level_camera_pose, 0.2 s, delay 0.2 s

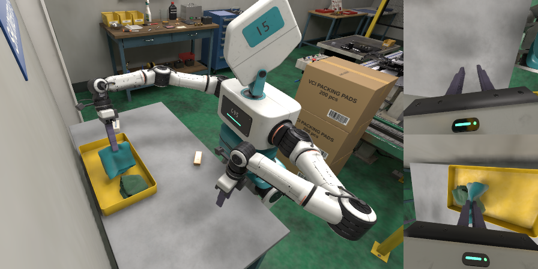R -334 649 704, 19 91 -37, -50 41 76, 9. L 121 703 504, -10 99 9, 64 0 77, 38. Base. Camera 1636, 4 62 78, 100 -6 0
R417662426519591463450541576009 L530676376490599509564500577038 B500500500

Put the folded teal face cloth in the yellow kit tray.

R416666427519591464449541576006
